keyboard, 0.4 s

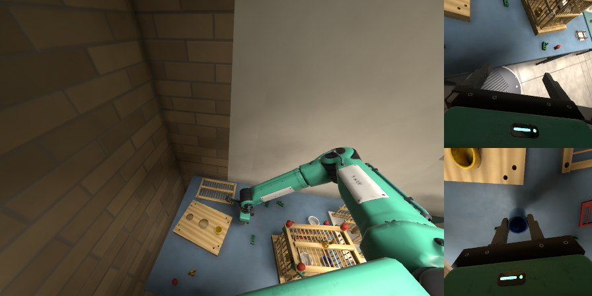R 116 808 364, 0 100 0, 19 0 98, 39. L -26 724 -28, 60 69 41, 75 -32 -57, 110. Base. Head -10 40. Camera 892, 0 65 76, 100 0 0

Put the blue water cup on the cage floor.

R> a36 r17 w3 e7 x39 L> d1
